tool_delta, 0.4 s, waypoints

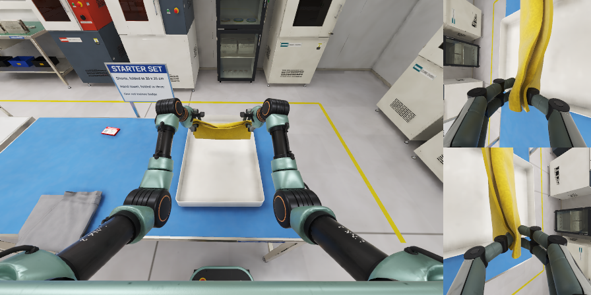R 122 532 603, -26 76 60, 0 -62 79, 4, tips 0 -12 144, 12 9 145, -12 9 145. L -117 532 603, 25 76 59, 0 61 -79, 3, tips 0 11 144, 12 -9 145, -12 -10 145. Base. Head 0 50. Camera 781, 0 77 64, 100 0 0

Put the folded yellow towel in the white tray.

R497490555500500500496t500519491i500486494m500486494 L475510549500501501497t500480490i500513494m500513494 B500500500
